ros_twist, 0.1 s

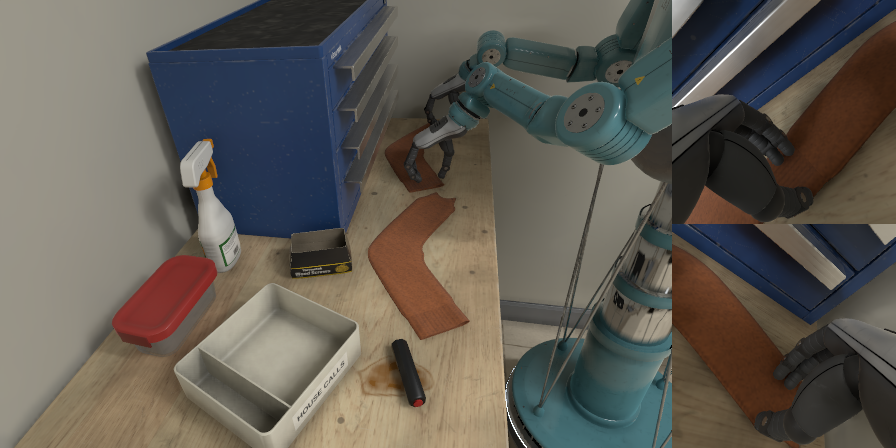R 471 -324 22, 0 0 -100, 95 -30 0, 37, tips 15 21 125, 21 73 125, 4 73 125. L 480 -36 24, 0 -1 -100, -97 -24 0, 37, tips 15 -21 124, 21 -73 125, 4 -73 125. Base. Camera 411 842 512, 27 -78 -57, -96 -26 -9

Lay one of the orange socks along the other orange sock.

right_twist: {linear: {x: 0.000, y: 0.000, z: -0.009}, angular: {x: 0.00, y: 0.00, z: 0.00}}
right_gripper: {position: 0.037}
right_thumb: {thumb_x: 0.000, thumb_y: 0.000, thumb_z: 0.000}
right_index: {index_x: 0.000, index_y: 0.000, index_z: 0.000}
right_middle: {middle_x: 0.000, middle_y: 0.000, middle_z: 0.000}
left_twist: {linear: {x: 0.000, y: 0.000, z: -0.009}, angular: {x: 0.00, y: 0.00, z: 0.00}}
left_gripper: {position: 0.037}
left_thumb: {thumb_x: 0.000, thumb_y: 0.000, thumb_z: 0.000}
left_index: {index_x: 0.000, index_y: 0.000, index_z: 0.000}
left_middle: {middle_x: 0.000, middle_y: 0.000, middle_z: 0.000}
cmd_vel: {linear: {x: 0.000, y: 0.000}, angular: {z: 0.00}}
